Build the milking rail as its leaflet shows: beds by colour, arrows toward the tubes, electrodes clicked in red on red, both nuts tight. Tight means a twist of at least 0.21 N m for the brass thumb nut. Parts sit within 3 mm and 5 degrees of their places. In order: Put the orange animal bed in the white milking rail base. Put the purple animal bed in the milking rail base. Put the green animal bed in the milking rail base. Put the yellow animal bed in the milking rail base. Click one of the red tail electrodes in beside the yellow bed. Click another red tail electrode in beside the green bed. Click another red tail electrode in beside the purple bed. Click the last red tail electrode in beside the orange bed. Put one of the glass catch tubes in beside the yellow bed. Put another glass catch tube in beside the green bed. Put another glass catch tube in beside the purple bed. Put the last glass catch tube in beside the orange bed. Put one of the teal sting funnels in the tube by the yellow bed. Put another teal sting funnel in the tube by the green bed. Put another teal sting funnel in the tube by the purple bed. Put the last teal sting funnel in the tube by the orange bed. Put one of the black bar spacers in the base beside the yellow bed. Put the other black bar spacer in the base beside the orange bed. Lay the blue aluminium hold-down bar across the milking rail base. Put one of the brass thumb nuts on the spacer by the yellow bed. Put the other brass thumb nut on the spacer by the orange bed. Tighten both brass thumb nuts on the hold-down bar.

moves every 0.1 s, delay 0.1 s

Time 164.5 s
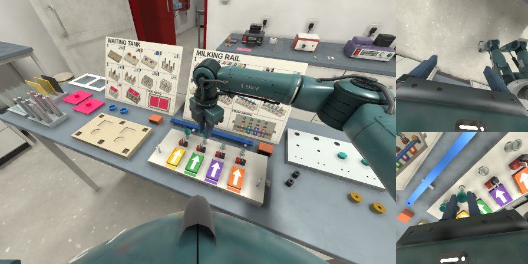C545 R507598348501600500562500422024e574541315 L382567280500600499598500481110e371537211 E500545

R501505501
R501506501
R501506501
R500507500
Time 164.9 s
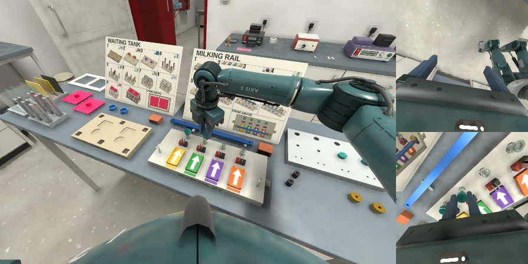C545 R507600349501600500562500422024e575542315 L382567280500600499598500481110e371537211 E500545

R500506500
R500505500
hold
hold
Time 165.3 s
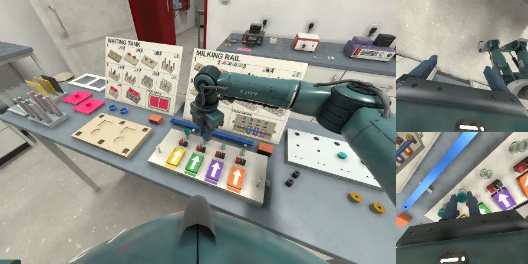C545 R508603349501600500562500422024e575544315 L382567280500600499598500481110e371537211 E500545

hold
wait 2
R500500500500500500515
R500500500500500500510
hold
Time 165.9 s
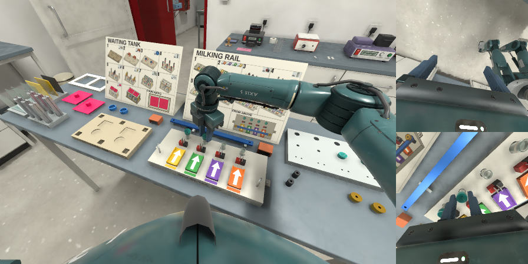C545 R508603349501600500562500422032e575544315 L382567280500600499598500481110e371537211 E500545

hold
R500496500
R500488500
R509482499500500500505
R526481497
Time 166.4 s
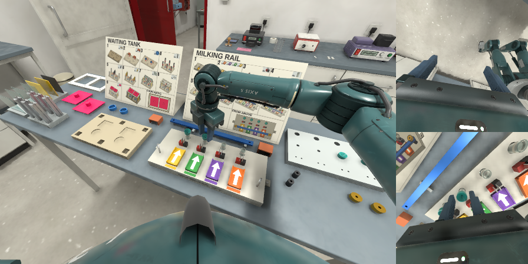C545 R508600349501600500562500422034e575543315 L382567280500600499598500481110e371537211 E500545

R541486496e538488489
R549494495e544492484
R552499495e545499480
R553502494
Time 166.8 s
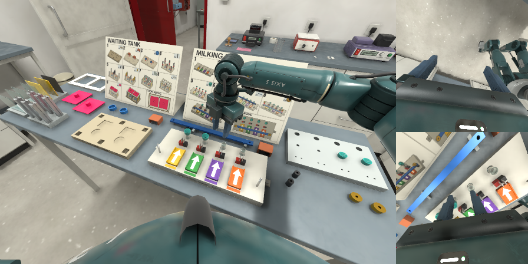C545 R523594347501600501562500422039e589539311 L382567280500600499598499481110e371537211 E500545

R553503493
R553502493
R554502493500500500500
R555502493
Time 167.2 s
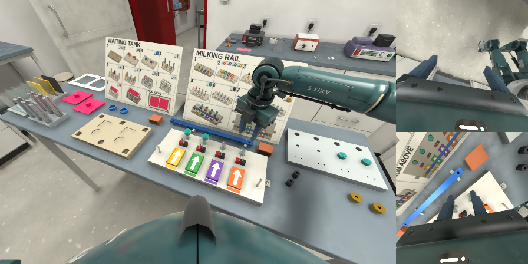C545 R546595344500600500562500422039e607539300 L382567280500600499598499481110e371537211 E500545

R556503493
R555505493
R553504492
R552502493
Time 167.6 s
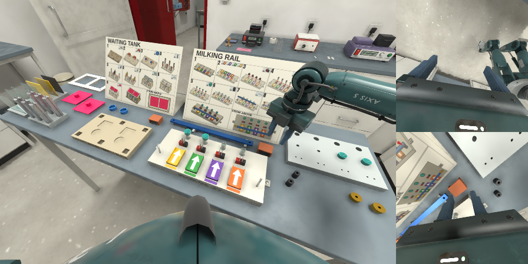C545 R570597341500600501562500422039e621540286 L382567280500600499598499481110e371537211 E500545

R552502494
R554504495e515496472
R555504495e512494475
R555501495e510497476
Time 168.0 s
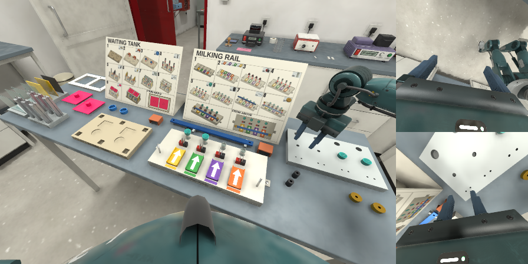C545 R593598339500600501562500422039e629539272 L382567280500600499598499481110e371537211 E500545

R554500494
R553502494
R547506495
R539512496
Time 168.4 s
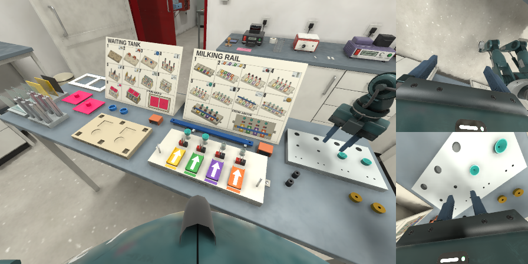C545 R614599336500600500562500422039e632538263 L382567280500600499598500481110e372537211 E500545

R526517497
R512519499
R503516500
hold
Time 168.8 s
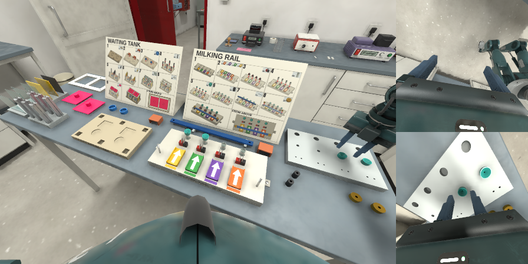C545 R628605335500600500562500422039e633540261 L382567280500600499598500481110e371537211 E500545

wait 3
R500500500
hold
hold
R500505499
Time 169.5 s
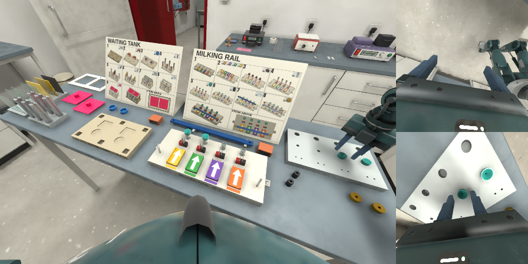C545 R628607335500600500562500422039e633540261 L382567280500600499598500481110e372537211 E500545

R500509499
R500510499
R499509499
R499506499
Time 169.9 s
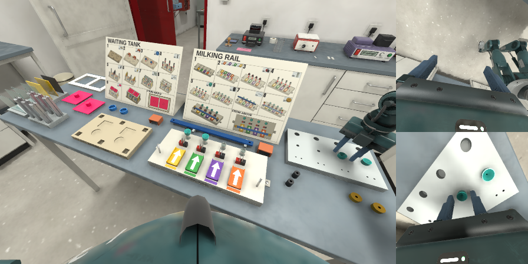C545 R628610335500600500562500422039e633541261 L382567280500600499598500481110e371537211 E500545

hold
hold
R500500500500500500480
hold
hold
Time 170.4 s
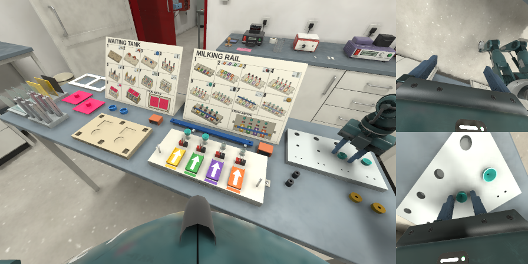C545 R628612334501600500562500422038e633541261 L382567280500600499598500481110e372537211 E500545

hold
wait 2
R500499500500500500492
R500494500
R500489500
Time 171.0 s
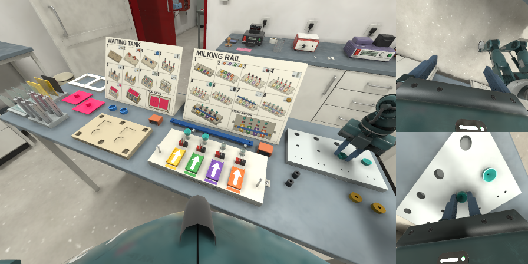C545 R628612334501600500562500422024e633541261 L382567280500600499598500481110e371537211 E500545

R500486500
R500487500
R500492500
R500497500
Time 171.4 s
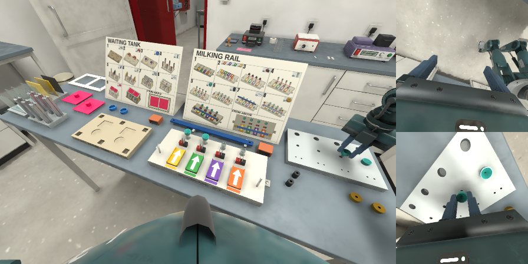C545 R628606334501600501562500422024e633540260 L382567280500600499598500481110e372537211 E500545

hold
hold
R498491500
R493483500
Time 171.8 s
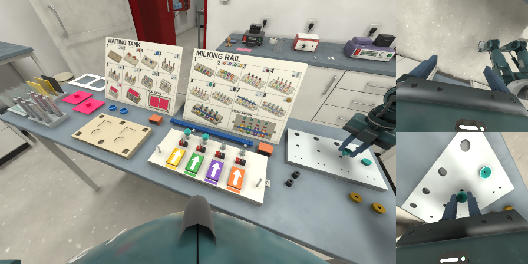C545 R628605334501600500562500422024e633540260 L382567280500600499598500481110e371537211 E500545

R478482502
R462487504
R452490505
R449493503e495498517
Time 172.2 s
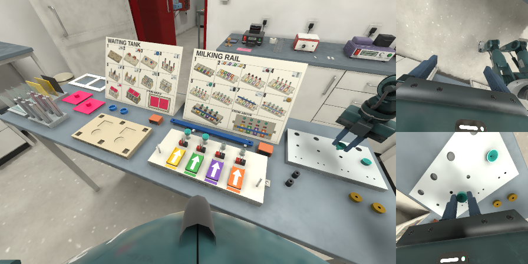C545 R619599335501600501562500422024e633539261 L382567280500600499598500481110e371537211 E500545

R448494502e494496518
R447493503
R446494504
R446495504
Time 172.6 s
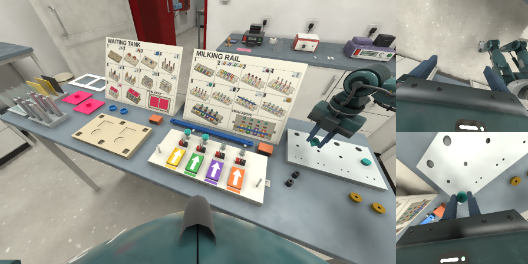C545 R594596337501600501562500422024e630538269 L382567280500600499598500481110e371537211 E500545

R446494503
R446493502
R445493502
R444494502e475495534
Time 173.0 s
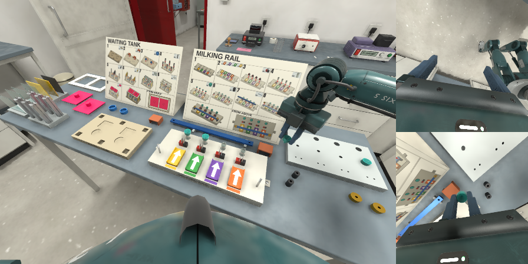C545 R570593338501600500562500422024e623539282 L382567280500600499598500481110e372537211 E500545

R443496504
R444496505
R446495504
R448495503
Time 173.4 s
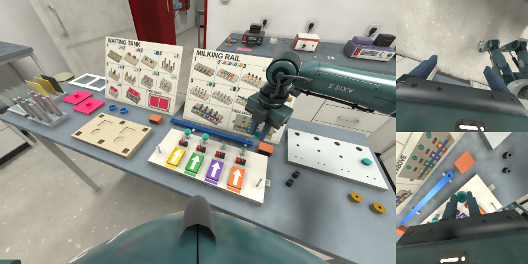C545 R546591339501600500562499422024e610537297 L382567280500600499598500481110e371537211 E500545

R448497503
R451501503
R468512502
R487523501
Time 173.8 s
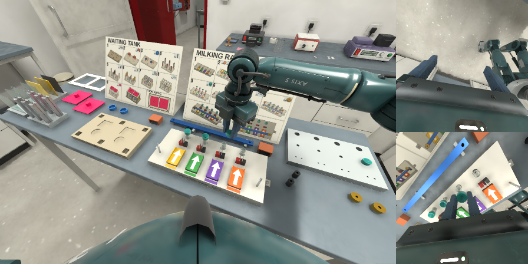C545 R524590341501600500562500422024e594537308 L382567280500600499598500481110e372537211 E500545

R499521501
R502513501
R501506501
hold
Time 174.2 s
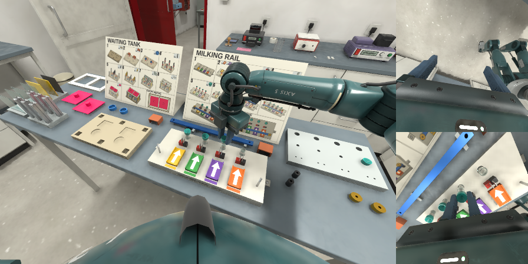C545 R523598341500600500562500422024e592541309 L382567280500600499598500481110e371537211 E500545

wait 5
R500500501
R500500503
hold
R500501501
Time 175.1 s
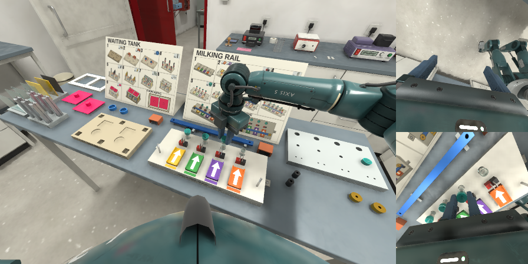C545 R523598341501600500562500422024e591541309 L382567280500600499598500481110e371537211 E500545

R500502500
R500503501
R500504501
R499505501
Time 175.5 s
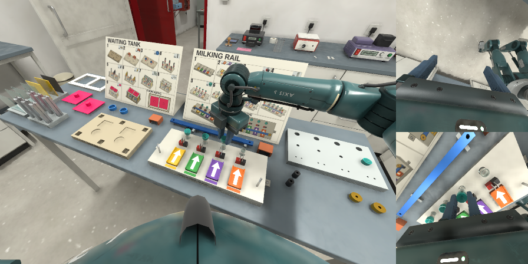C545 R523599342501600500562500422024e591541310 L382567280500600499598500481110e371537211 E500545

R499506500
R500506500
R501505500
R501504501
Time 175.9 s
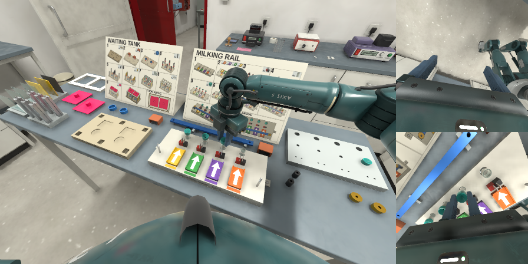C545 R523601342501600500562500422024e591542310 L382567280500600499598500481110e371537211 E500545

hold
R500501500
hold
hold
hold
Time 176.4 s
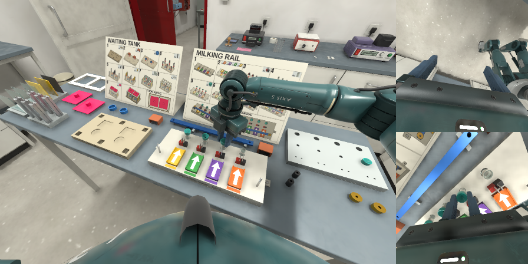C545 R523602342501600500562500422024e591543309 L382567280500600499598500481110e371537211 E500545

R500500499
hold
R500500499
R500500499500500500515
R500500500500500500510
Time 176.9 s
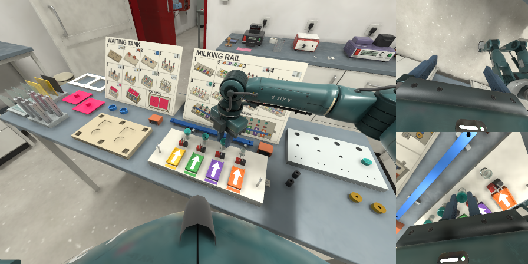C545 R523602342501600500562500422024e591543309 L382567280500600499598500481110e371537211 E500545

hold
hold
R500499500
R501491500
R504483500500500500505
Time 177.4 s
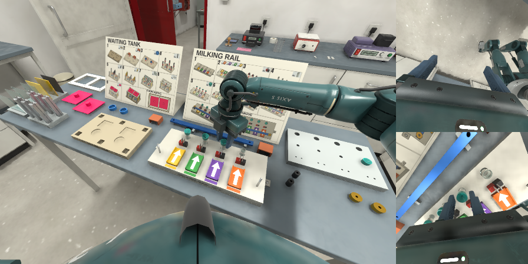C545 R523602342501600500562500422034e591543309 L382567280500600499598500481110e371537211 E500545

R518480499
R534482496
R546490494
R551498494
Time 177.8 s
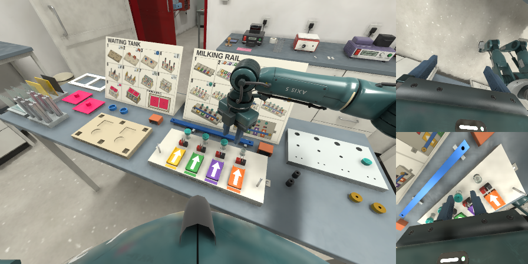C545 R531595341501600501562500422039e598539306 L382567280500600499598499481110e372537211 E500545

R552503493e538496470
R553504493
R553502495
R553502495
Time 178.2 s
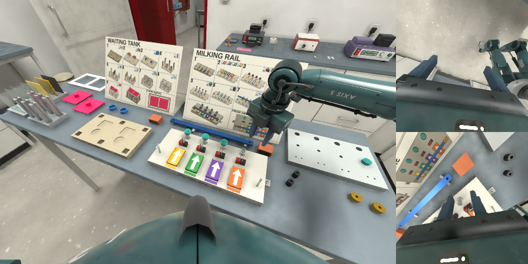C545 R553595338500600501562501422039e614538293 L382567280500600499598499481110e371537211 E500545

R554502494
R556503493
R557503493
R556502494
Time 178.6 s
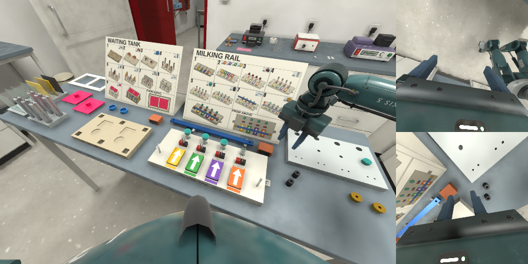C545 R577596336500600501562500422039e626539278 L382567280500600499598499481110e371537211 E500545

R554503495
R553504495
R552504494
R551504494
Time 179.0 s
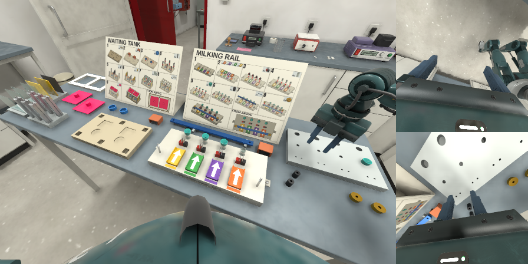C545 R601597333500600500562500422039e632539265 L382567280500600499598499481110e371537211 E500545

R552503493
R553503493
R553503495
R550505497
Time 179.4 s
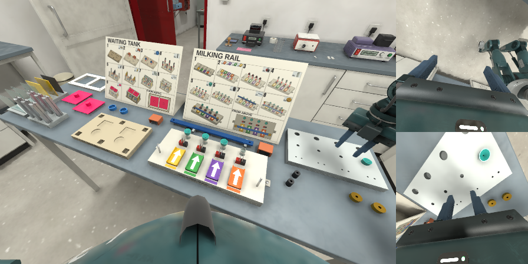C545 R621598331500600500562500422039e634538256 L382567280500600499598499481110e371537211 E500545

R543509497
R533513497e501499500
R519518498e500499502
R507519499
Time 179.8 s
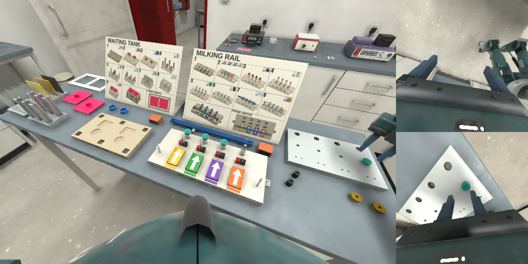C545 R642603329500600500562500422039e634539255 L382567280500600499598500481110e371537211 E500545

R501512499
R500504500
hold
hold
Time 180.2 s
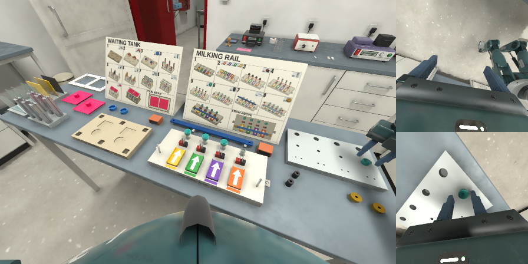C545 R644608329500600500562500422039e634539256 L382567280500600499598500481110e372537211 E500545

hold
R500504499
R501508498
R501509498
R501508499
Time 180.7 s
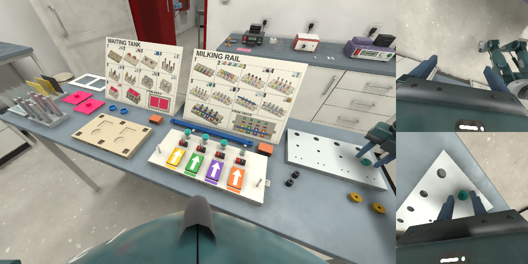C545 R644610328501600500562500422039e634539255 L382567280500600499598500481110e372537211 E500545

R500505500
hold
hold
R500499500500500500480
hold
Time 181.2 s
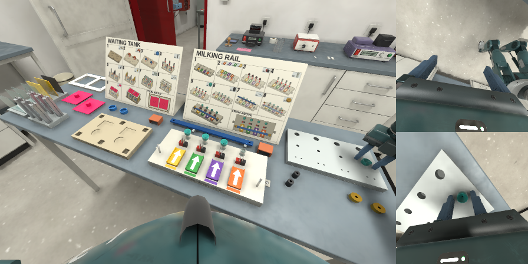C545 R644612328501600500562500422039e634540256 L382567280500600499598500481110e372537211 E500545

R500500500
hold
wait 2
R500499500500500500492
R500494500
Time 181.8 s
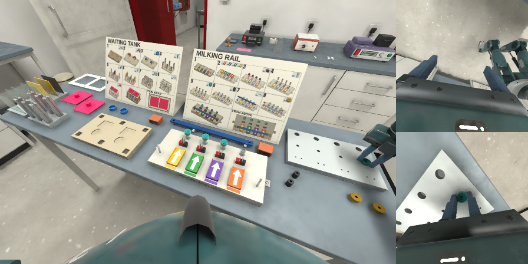C545 R644612328501600500562500422024e634540256 L382567280500600499598500481110e372537211 E500545

R501488500
R501485500
R500486501
R499492501
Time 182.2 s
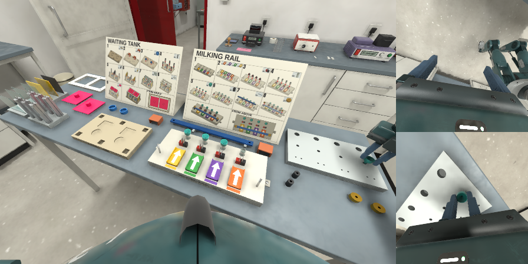C545 R645608328501600501562500422024e634539255 L382567280500600499598500481110e372537211 E500545

hold
R500500500
hold
R500498500
R499491500
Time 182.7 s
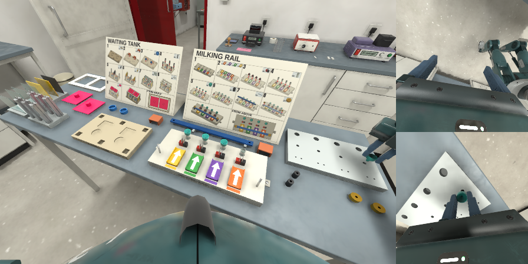C545 R644605328501600500562500422024e634539255 L382567280500600499598500481110e372537211 E500545

R495484500
R479483502
R462486505
R451492506
